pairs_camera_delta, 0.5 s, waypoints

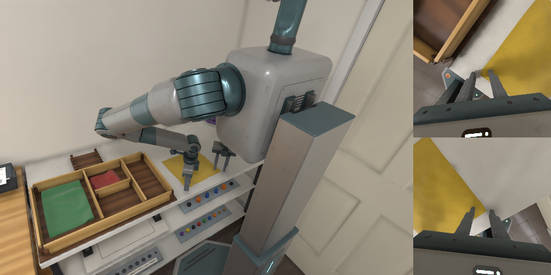R 73 174 1270, -16 82 56, 98 18 1, 41. L -98 240 1142, -13 81 57, 9 -57 82, 37. Base. Camera 855, 12 -82 -56

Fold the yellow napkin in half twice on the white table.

R: position x=-4 y=+10 z=+6 rotation rx=+0.1 ry=-0.1 rz=+0.1 grip=-13 | L: position x=-1 y=+9 z=+8 rotation rx=+0.2 ry=+0.3 rz=-0.3 grip=-5 | base forward=+0 left=+0 turn_left=+0.0
